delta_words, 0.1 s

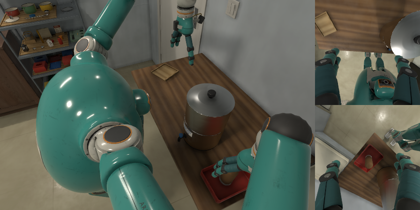R 220 509 177, 0 100 0, -91 0 42, 126, tips 0 -75 146, 12 74 147, -12 74 147. L 91 395 658, 1 100 2, 38 2 -93, 126, tips 0 75 145, 12 -74 147, -12 -74 147. Base. Camera 770, -2 74 68, 100 3 0

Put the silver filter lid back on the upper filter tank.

R up 1t500500500i500500500m500500501 L up 2 away 1 tipaway 0t500501500i500500500m500500500 B500500500
